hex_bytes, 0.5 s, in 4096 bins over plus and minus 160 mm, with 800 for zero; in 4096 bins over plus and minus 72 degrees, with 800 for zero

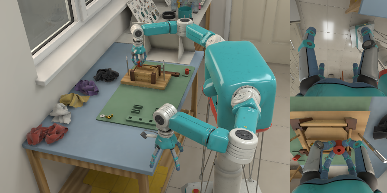R -98 1083 1949, 0 100 0, -42 0 91, 26, tips 0 -19 123, 20 0 123, 0 20 123, -19 0 123. L 28 1007 1024, 0 100 0, -54 0 84, 126, tips 0 73 123, 73 0 123, 0 -73 123, -73 0 123. Base. Camera 1224, -3 57 82, 100 6 0

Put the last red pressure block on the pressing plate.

8088048068008008009DF80077B80287E80080180088480177D800801800800800800800800000800800800800800800800800800800800800800800800
